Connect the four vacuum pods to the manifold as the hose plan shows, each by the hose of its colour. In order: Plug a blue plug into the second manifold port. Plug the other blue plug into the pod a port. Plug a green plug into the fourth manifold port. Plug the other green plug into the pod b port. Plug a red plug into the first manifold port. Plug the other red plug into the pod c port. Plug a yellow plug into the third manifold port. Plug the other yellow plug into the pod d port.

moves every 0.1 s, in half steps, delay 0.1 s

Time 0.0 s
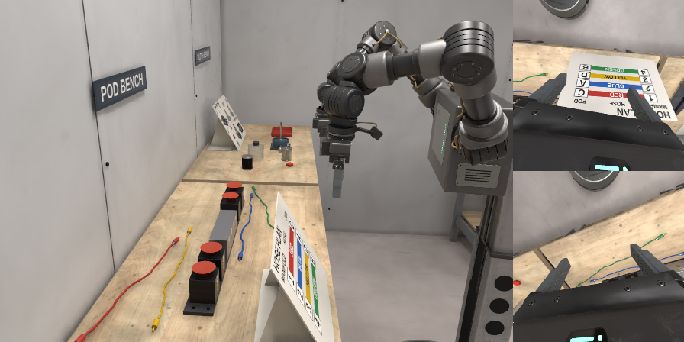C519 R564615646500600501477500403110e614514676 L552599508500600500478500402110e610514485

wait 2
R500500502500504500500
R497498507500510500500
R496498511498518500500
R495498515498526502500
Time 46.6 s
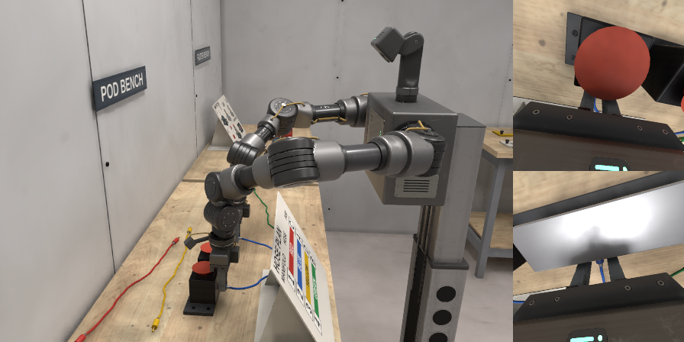C519 R484671575500600499509501600028e521577618 L478671504499600500508500600013e521571472

R506460502
R506450502500500500495
R504436502
R504430508 L500498502
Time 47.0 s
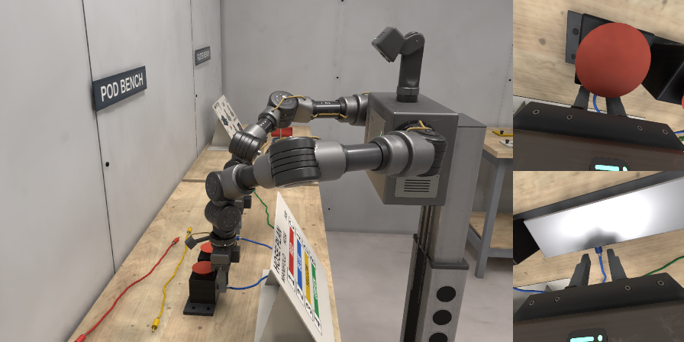C519 R485663575500600499509501600031e521571620 L479671504499600500508500600026e521571472

R508444532500504500500 L504486502
R513464557500510500500 L506470502500500498500
R513480575500514498500 L504452502
R511488582500516498500 L502438506
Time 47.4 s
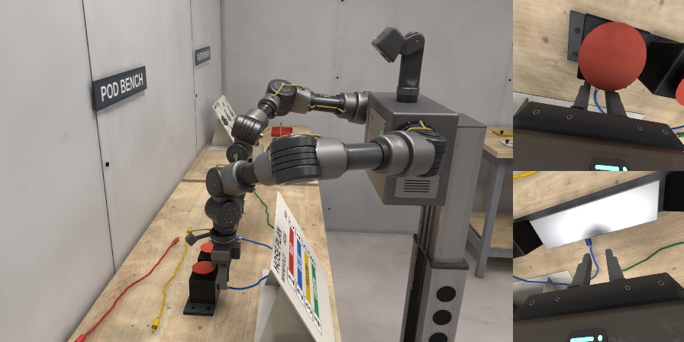C519 R487652581499600499512501599026e520562629 L479668504499600500508500600026e521569472

R511494583500516498500 L504428508500498498500
R511496581500516500500 L509424515502492498500
R513498579500516500500 L512442541500482500500
R513498579500516500500e509492576 L518468567500474500500
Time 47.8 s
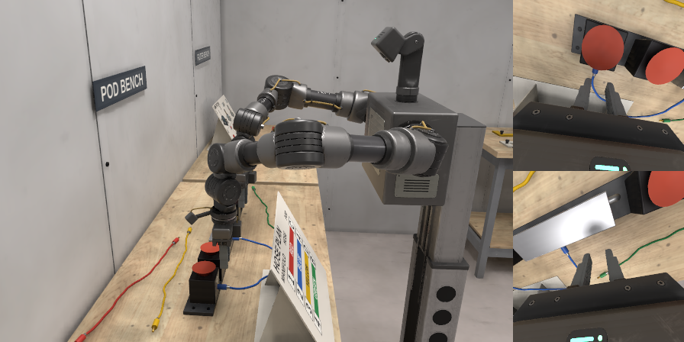C519 R490650601499600499525501597026e519561648 L480652507500600501503499600026e523560470

R511498578500516500500 L519486577500468498500e482492539
R508498576500518498500 L519494577500466498500
R510498574500518498500 L519498577500468500500
R513498575502516500500 L519500577500468500500
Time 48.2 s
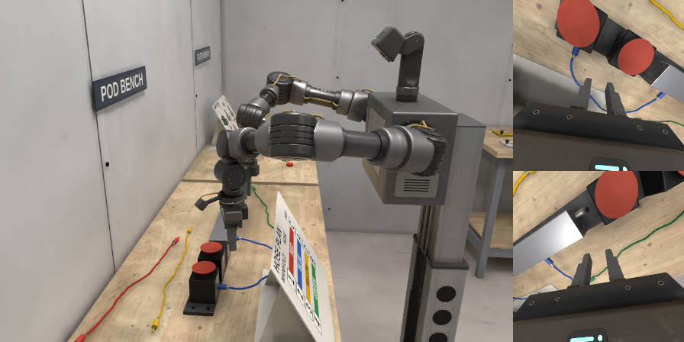C519 R492650617500600499537501593026e521559664 L484649523500600501480499598026e520558478

R513496579502516500500e522490567 L518496573500468500500e483488555
R511494581500518500500e528476562 L518494571500468500500
R509494582500518500500 L518494569500468500500e487492551
R507498582500518500500 L518498571500466500500
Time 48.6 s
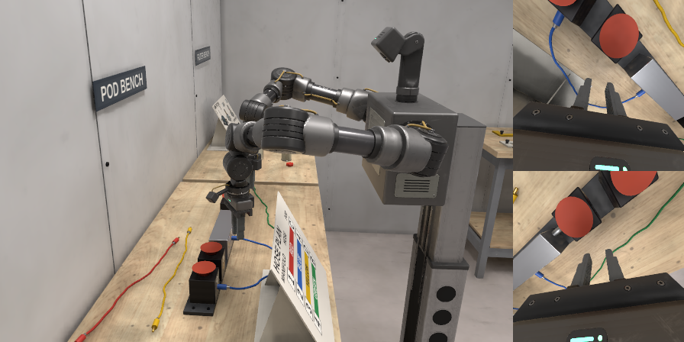C519 R494649634499600499549501587026e526557678 L488648539500600500458500591026e517557488

R505500576500518500500 L514498571500466500500
R506502574500518498500 L512498569500468498500e489494559
R509500578500518498500 L512498569500468500500e494484562
R511500581500518500500 L516498569500468500500
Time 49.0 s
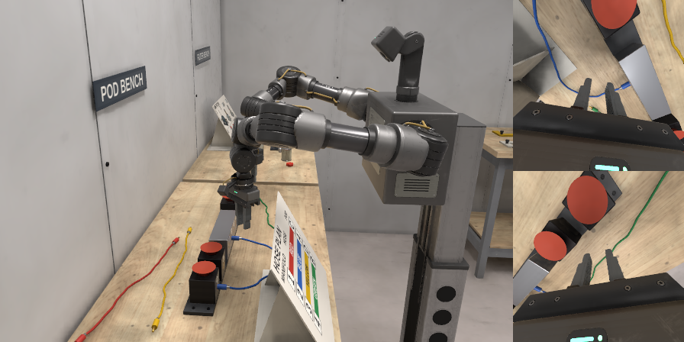C519 R495649648500600499559501581026e532556691 L491648552500600500439500579026e514557500

R513500583500518500500 L518498565500468500500
R511498583500520500500 L515498557500468500500
R507498582502520500500e537498546 L513498549502468500500
R505498578502520500500 L513498545502466500500e502494540
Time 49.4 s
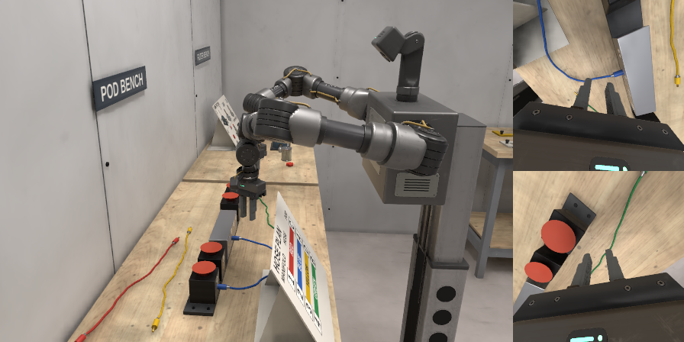C519 R498649668500600499571501571026e540558703 L495648567500600500420500560026e513557512

R507498576500520500500 L523502543500468500500e504486542
R507498578500520500500 L533508542500468500500
R505496580500522500500 L544514539500468500500
R505496578500522500500 L550520533500468500500
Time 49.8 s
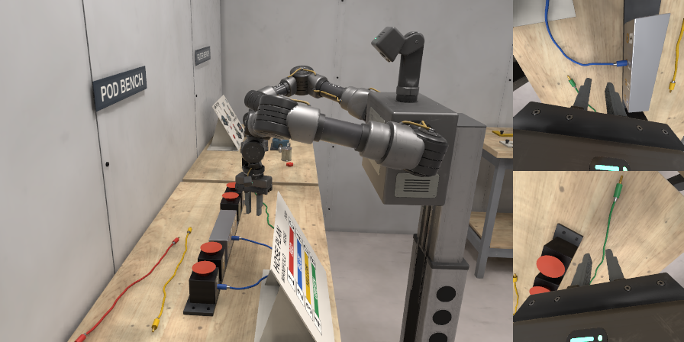C519 R499648684500600499581501559026e548558711 L500649577500600500408500539026e513556520

R502498574502524500500 L556522529500468500500
R502506570502526500500 L560526526500468500500e500518526
R504524564500526500500 L561528522500468500500e504506530
R505544558500524500500 L559532519500468498500e502508528
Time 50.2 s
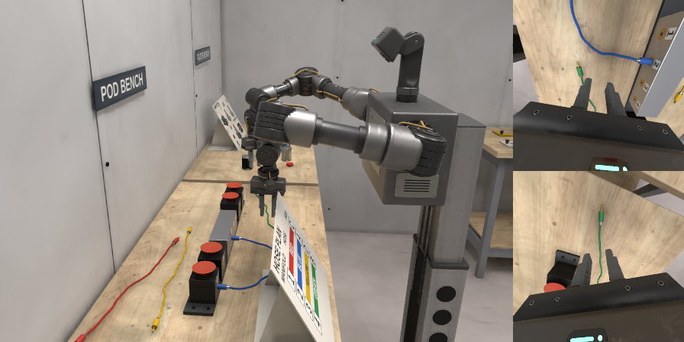C519 R499649700500600499590501544026e554560717 L512654583499600500401499516026e513561526

R503562550502522500500 L549536515500466498500
R496570538502518500500 L539542510500466500500
R494568526500514502500 L526550502500472500500
R493556518500512502500 L518550499500478500500
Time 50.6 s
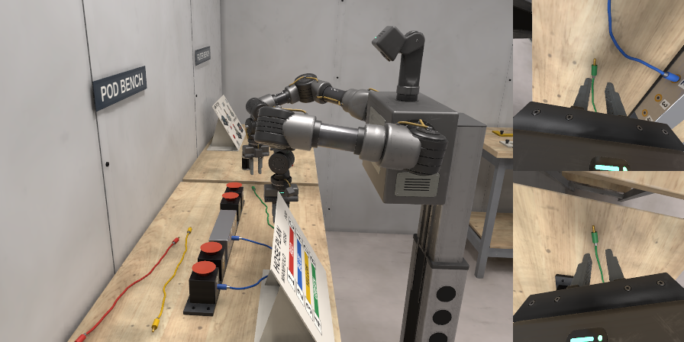C519 R500662710500600499596500530026e554567719 L522662586500600500400500492026e513566531

R497542510500510502500 L512544499500482500500
R498528504500506500500 L506534500502488500500
R500514502 L502520500502494500500
R500504500 L500506498500498500500
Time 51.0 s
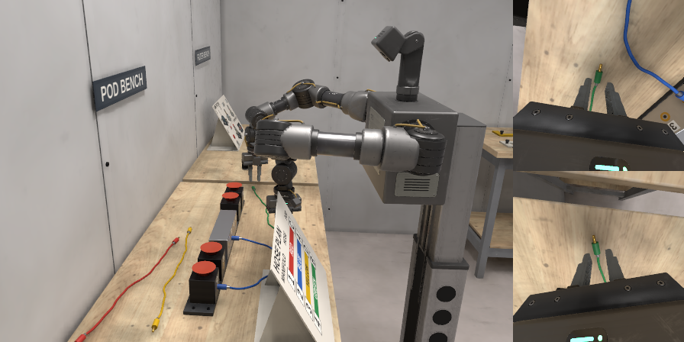C519 R499671712500600499597500524026e553573718 L524671586500600500402500481026e512574532

R500500498
hold
hold
hold
R500500500500502500500 L500502500
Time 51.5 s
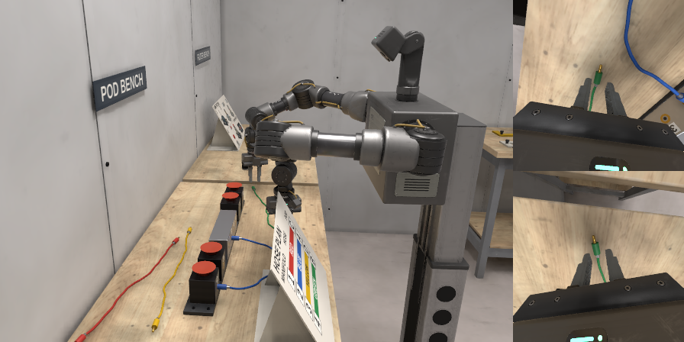C519 R499671712500600499597500524026e552573718 L524671586500600500402500480026e512575532

R500502498
R498504498500502500500 L500506502
R496508496502504500500 L500508504
R496510496 L502510504
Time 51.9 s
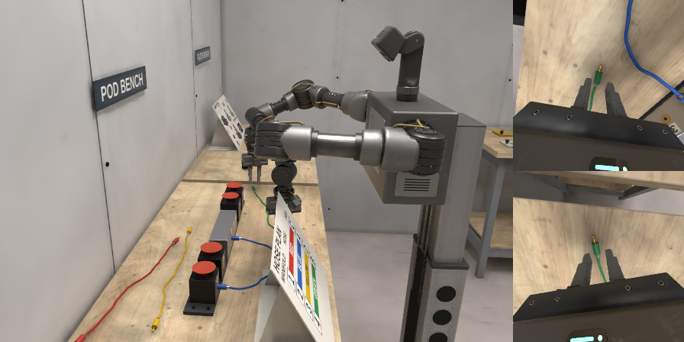C519 R499671712500600499597500523026e552574718 L524672586500600500402500480026e512575533

R498512496500504502500 L502510502
R498512496500504502500 L502512502
R500512496500504500500 L500510502
R498510496 L500510502
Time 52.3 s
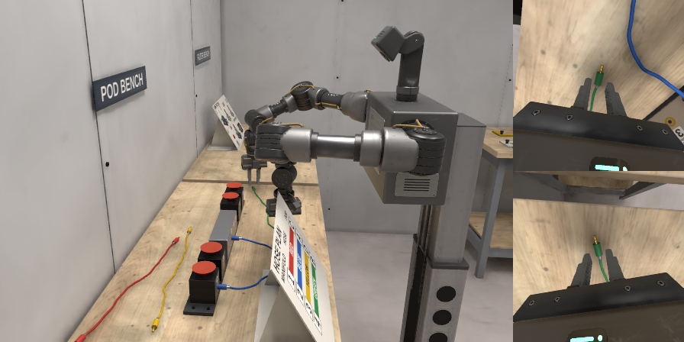C519 R498674711499600500598501520026e551575717 L524674587500600500402500480026e512577534

R498510498500502500500 L500510502
R498512498 L500510502e500500508
R500512500 L500510500
R500510502 L500510500
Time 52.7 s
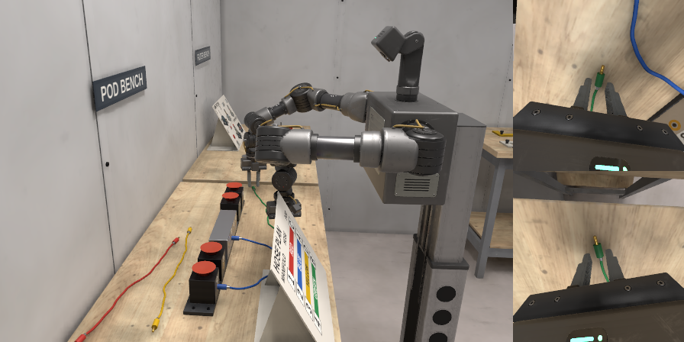C519 R497676710499600500598501518026e551577716 L524676587500600500402500480026e513578535

R500510502 L500510500
R500510498 L500510500
R500510498 L500510500
R500508500 L502508500
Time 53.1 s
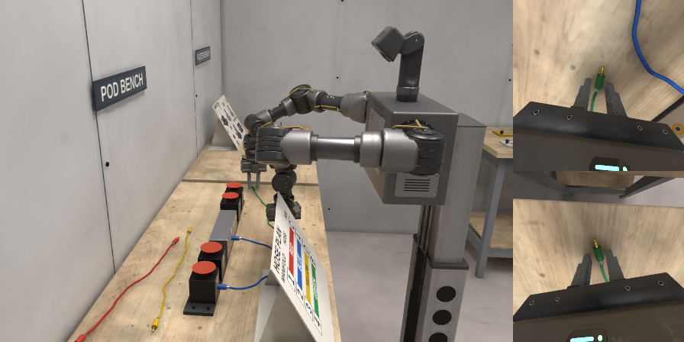C519 R497679711499600500598501518026e550579716 L524678587500600500402500480026e513580535

L502506500
hold
hold
R502500500500500500496 L500500500500500500496
